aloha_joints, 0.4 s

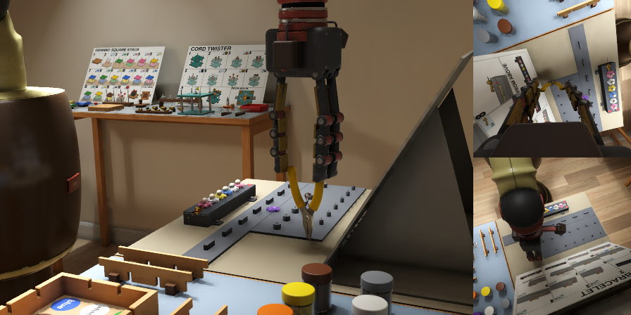R joints 26 36 27 67 0 50 99, 656 -311 122, 0 0 -100, -82 58 0, 58. Torso joints 255. Camera 636 -1063 287, -9 97 -21, 100 9 -2
[0.462, 0.620, 0.471, 1.169, -0.001, 0.876, 1.726, 0.44, 0.255]

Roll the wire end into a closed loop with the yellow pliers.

[0.464, 0.626, 0.472, 1.166, 0.001, 0.872, 1.724, 0.44, 0.255]
